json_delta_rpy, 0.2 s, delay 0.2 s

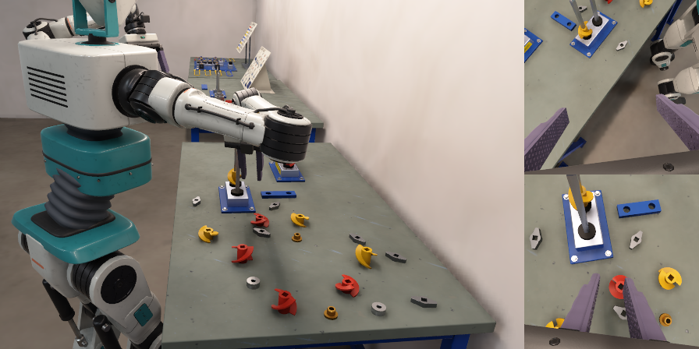R 372 -249 163, 37 21 -91, 48 -88 0, 35. L 421 250 349, 0 -42 -91, -100 0 0, 128. Base. Camera -541 -990 629, 74 57 -37, 62 -78 5

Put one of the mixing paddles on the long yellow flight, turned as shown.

{"right": {"position": {"x": 0.3, "y": 0.1, "z": 0.1}, "rotation": {"roll": 0.0, "pitch": 0.0, "yaw": -0.5}}}
